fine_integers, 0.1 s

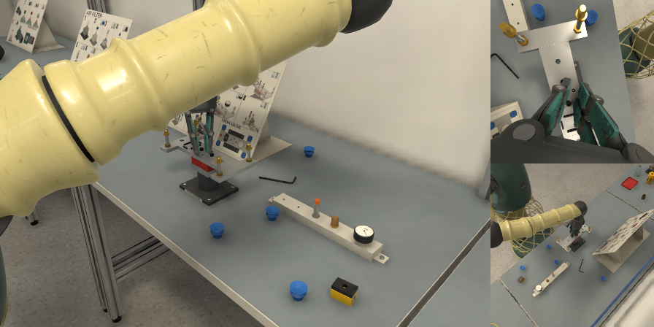R 667 -104 128, -15 -14 -98, -69 72 0, 16. Camera -61 -647 576, 76 44 -48, 50 -87 -1
66670,-10404,12770,10979,-27361,1134,1649

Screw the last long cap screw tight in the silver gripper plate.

66776,-10390,12746,10860,-27406,1115,0
